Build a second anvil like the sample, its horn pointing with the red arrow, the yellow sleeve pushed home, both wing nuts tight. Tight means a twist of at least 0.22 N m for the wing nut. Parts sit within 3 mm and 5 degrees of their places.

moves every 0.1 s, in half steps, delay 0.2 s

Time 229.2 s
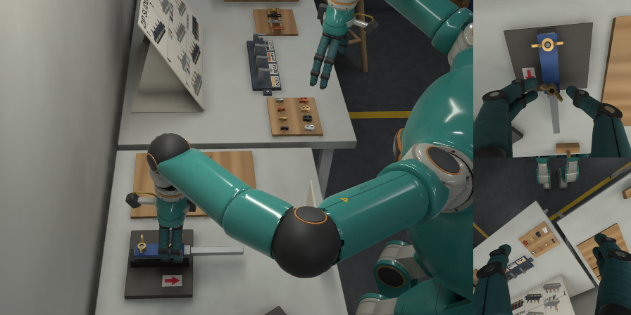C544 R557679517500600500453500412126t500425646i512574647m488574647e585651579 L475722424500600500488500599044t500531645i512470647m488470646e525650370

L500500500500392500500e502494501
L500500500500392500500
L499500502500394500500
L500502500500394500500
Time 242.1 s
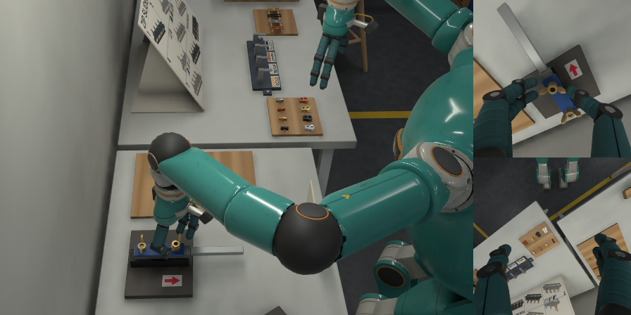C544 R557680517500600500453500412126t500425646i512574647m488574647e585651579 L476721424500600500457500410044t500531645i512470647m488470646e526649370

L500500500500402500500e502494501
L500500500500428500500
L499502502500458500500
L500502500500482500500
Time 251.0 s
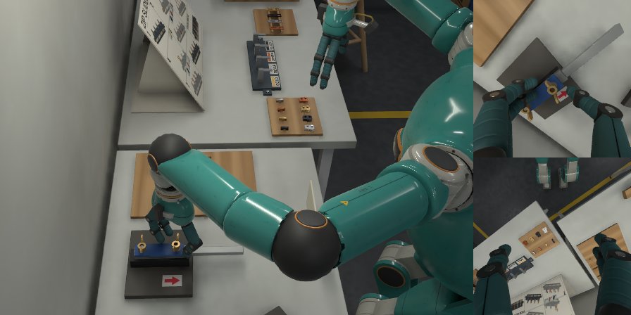C544 R557680517500600500453500412126t500425646i512574647m488574647e585651579 L476722424500600500575501434044t500531645i512470647m488470647e526652369

L499498502500402500500
L500500500500398500500
L500500500500398500500
L503500499500398500500
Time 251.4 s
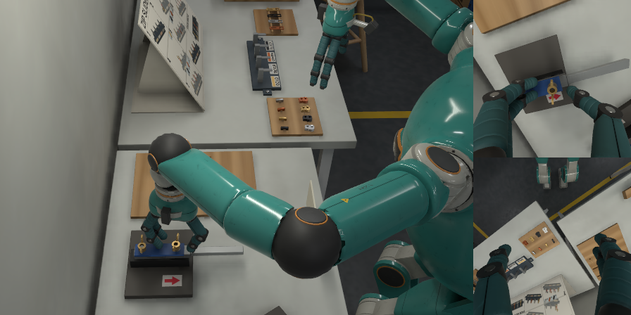C544 R557680517500600500453500412126t500425646i512574647m488574647e585651579 L476722424500600500599500490045t500531645i512470647m488470647e526651370

L502500501500398500500e502494501
L500500500500398500500
L500500500500398500500
L500500500500398500500
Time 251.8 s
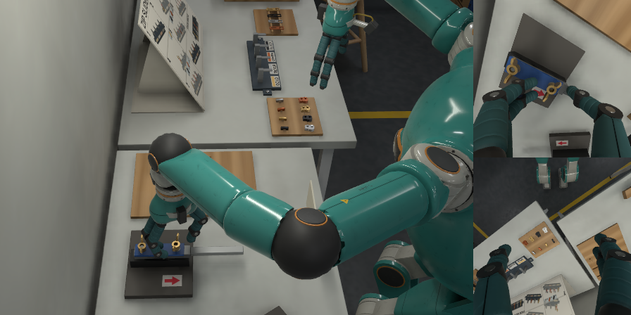C544 R557680517500600500453500412126t500425646i512574647m488574647e585651579 L476722424500600500583500555045t500531645i512470647m488470647e526651370

L500500500500398500500
L500500500500398500500e502494501
L500500500500398500500
L498498499500398500500
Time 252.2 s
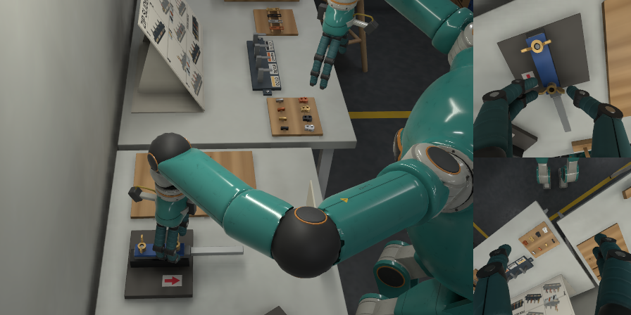C544 R557680517500600500453500412126t500425646i512574647m488574647e585651579 L476722424500600500521500598045t500531645i512470647m488470647e525651370

L498500499500398500500
L500500500500398500500
L500500500500398500500
L500500500500404500500e501492503
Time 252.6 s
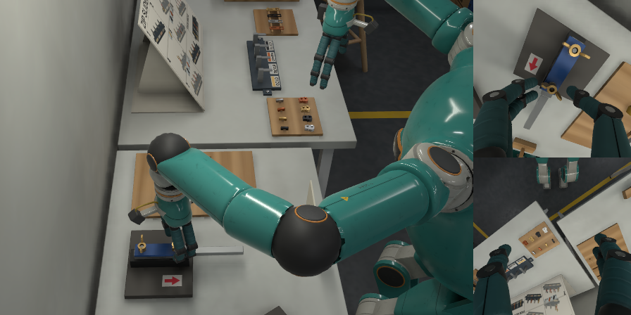C544 R557680517500600500453500412126t500425646i512574647m488574647e585651579 L476721424500600500438500578045t500531645i512470647m488470647e526650370

L500502500500428500500
L499502502500456500500
L500504500500478500500
hold
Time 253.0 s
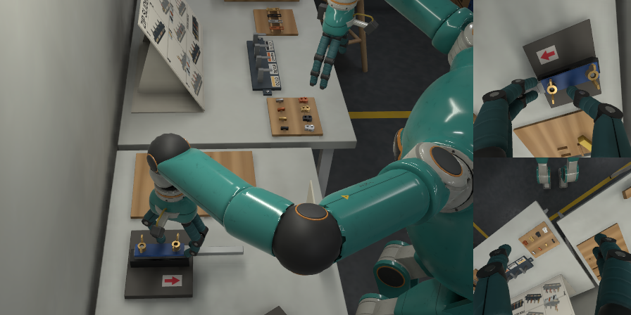C544 R557680517500600500453500412126t500425646i512574647m488574647e585651579 L476722424500600500404500527045t500531645i512470647m488470647e526649370

hold
Lt500495500i500505500m500505500
hold
Li500505500m500505500
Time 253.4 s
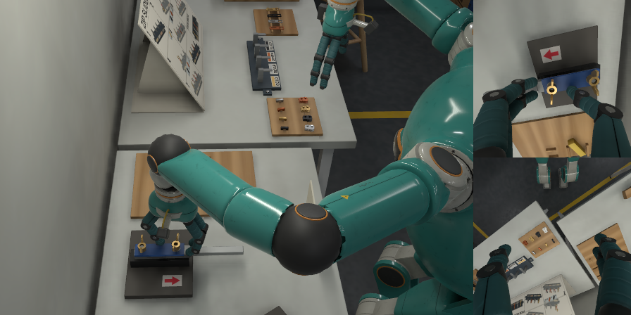C544 R557680517500600500453500412126t500425646i512574647m488574647e585651579 L476722424500600500402500521043t500531645i512470647m488471647e526649370

Lt500496500i500505500m500505500
Lt500496500i500505500m500505500
Lt500496500i500505500m500505500
Lt500496500i500505500m500505500
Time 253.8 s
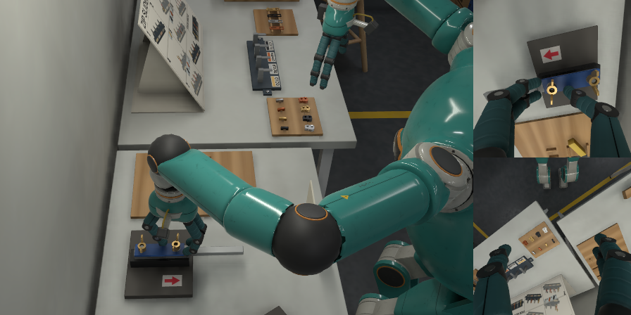C544 R557680517500600500453500412126t500425646i512574647m488574647e585651579 L476722424500600500402500522030t500525645i512477647m488477647e526649370

Lt500496500i500505500m500505500
Lt500496500i500505500m500505500
Lt500496500i500505500m500505500
Lt500496500i500505500m500505500
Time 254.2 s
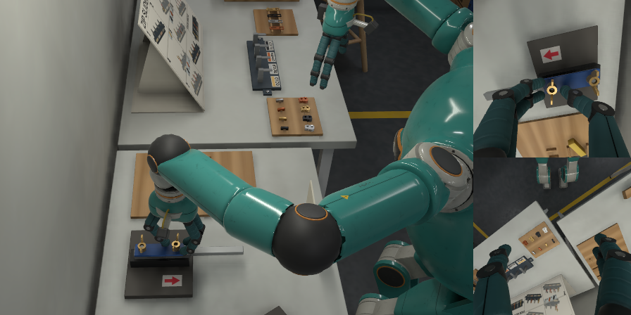C544 R557680517500600500453500412126t500425646i512574647m488574647e585651579 L476722424500600500402500522021t500520645i512482647m488482647e526649370

Lt500496500i500505500m500505500
Lt500496500i500505500m500505500
Lt500496500i500505500m500505500
Lt500501500i500505500m500505500
